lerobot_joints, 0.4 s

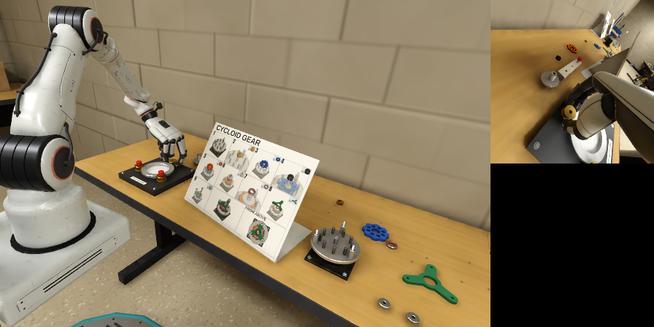R joints -26 38 93 -60 81 108, 616 125 46, 0 0 -100, 9 -100 0, 34, tips 21 37 176, 34 92 178, 9 92 178, -15 61 80, -31 59 72. Torso joints 507. Base. Camera -213 -624 565, 81 39 -43, 46 -89 5
{"j1.pos": -26.1, "j2.pos": 38.2, "j3.pos": 93.4, "j4.pos": -60.3, "j5.pos": 81.2, "j6.pos": 108.2, "grip.pos": 25, "thumb_x.pos": 21.3, "thumb_y.pos": 36.8, "thumb_z.pos": 176.5, "index_x.pos": 34.1, "index_y.pos": 92.4, "index_z.pos": 178.4, "middle_x.pos": 9.2, "middle_y.pos": 92.1, "middle_z.pos": 177.9, "ring_x.pos": -14.7, "ring_y.pos": 60.8, "ring_z.pos": 79.9, "little_x.pos": -31.4, "little_y.pos": 59.3, "little_z.pos": 72.5, "t1.pos": 506.9, "forward.pos": 0.0, "left.pos": 0.0, "turn_left.pos": 0.0}

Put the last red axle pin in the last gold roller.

{"j1.pos": -26.1, "j2.pos": 37.9, "j3.pos": 93.4, "j4.pos": -60.4, "j5.pos": 81.4, "j6.pos": 107.9, "grip.pos": 33, "thumb_x.pos": 21.3, "thumb_y.pos": 32.9, "thumb_z.pos": 176.5, "index_x.pos": 34.0, "index_y.pos": 100.5, "index_z.pos": 178.3, "middle_x.pos": 9.2, "middle_y.pos": 99.8, "middle_z.pos": 177.9, "ring_x.pos": -14.5, "ring_y.pos": 57.5, "ring_z.pos": 89.0, "little_x.pos": -30.2, "little_y.pos": 56.2, "little_z.pos": 80.6, "t1.pos": 507.0, "forward.pos": 0.0, "left.pos": 0.0, "turn_left.pos": 0.0}
